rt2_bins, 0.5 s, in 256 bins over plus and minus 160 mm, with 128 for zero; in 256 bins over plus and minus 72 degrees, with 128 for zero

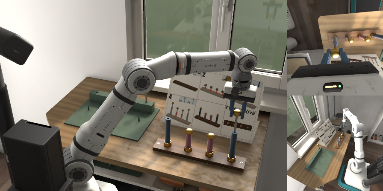R 392 -506 241, 0 0 -100, 1 100 0, 29. Base. Camera -860 -609 1038, 81 31 -51, 35 -94 -1

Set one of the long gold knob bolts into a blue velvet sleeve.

0 128 128 118 128 128 128 255 128 128 128
